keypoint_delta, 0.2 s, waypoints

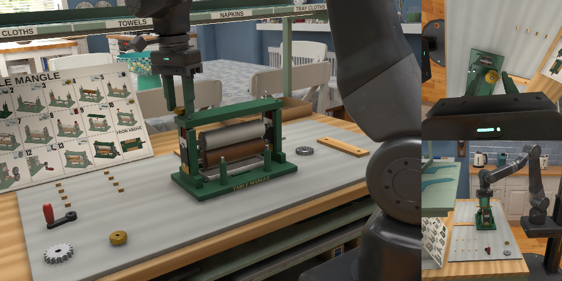R -80 201 839, 1 100 0, -75 1 66, 45. Base. Camera 1184, -2 32 95, 100 7 0

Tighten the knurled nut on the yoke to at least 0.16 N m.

R501500500509501514489501485 B500500500
